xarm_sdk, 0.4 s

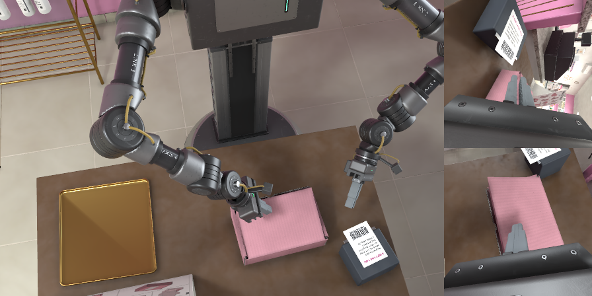R 536 -56 939, 11 54 -83, 99 -3 11, 0. L 563 176 932, 72 -48 -51, 25 -50 83, 6. Base. Camera 1062 -228 2391, -45 5 -89, 19 98 -4
right.set_servo_cartesian([536.3, -56.3, 939.5, 172.7, -32.7, 92.1])
right.set_gripper_position(0)
left.set_servo_cartesian([563.5, 175.9, 932.1, 121.4, -13.6, 48.0])
left.set_gripper_position(46)
base.move(0.0, 0.0, 0.0)

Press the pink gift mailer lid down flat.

right.set_servo_cartesian([524.5, -53.9, 898.5, 172.6, -32.9, 92.1])
left.set_servo_cartesian([562.4, 189.2, 917.6, 107.0, -10.2, 62.7])
left.set_gripper_position(131)
base.move(-0.1, 0.0, 0.0)
